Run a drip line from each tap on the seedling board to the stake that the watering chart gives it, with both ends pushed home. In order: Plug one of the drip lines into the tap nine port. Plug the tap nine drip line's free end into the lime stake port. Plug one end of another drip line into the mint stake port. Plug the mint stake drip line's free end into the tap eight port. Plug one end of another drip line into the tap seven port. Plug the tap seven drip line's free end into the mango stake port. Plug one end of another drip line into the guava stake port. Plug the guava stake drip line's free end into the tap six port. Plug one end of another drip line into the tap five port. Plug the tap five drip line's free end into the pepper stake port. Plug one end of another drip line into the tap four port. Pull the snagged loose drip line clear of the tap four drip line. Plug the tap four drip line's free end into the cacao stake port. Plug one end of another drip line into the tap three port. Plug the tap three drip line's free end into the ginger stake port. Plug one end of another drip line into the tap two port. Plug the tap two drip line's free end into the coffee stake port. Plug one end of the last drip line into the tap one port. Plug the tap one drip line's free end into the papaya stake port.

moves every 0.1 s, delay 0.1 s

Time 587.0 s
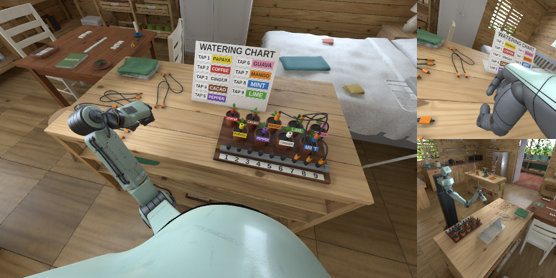C553 R425633373495596528561481577012t522535629i524578630m508552589r486548580e455645287

R465513499489493489500
R468513500489493489500
R470513501489493488500
R472512501490494488500
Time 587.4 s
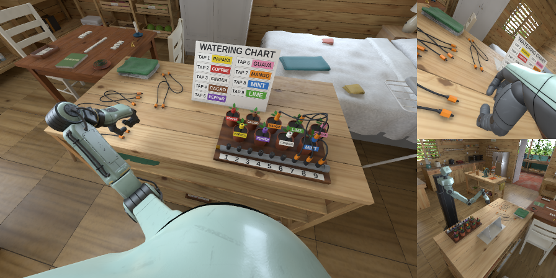C553 R410639372511599511549485586012t522535629i524578630m508552589r486548580e445637291

R475513500490495489500
R479515500489496489500
R484515501491497490500
R489515501493497492500
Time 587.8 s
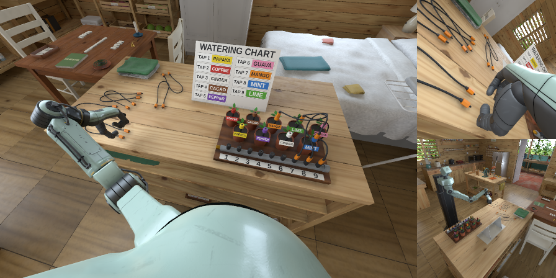C553 R399645372530595496540492591012t522535629i524578630m508552589r486548580e435625294

R492515501494498494500
R495513501496499496500
R497508500
R499503500500499500500
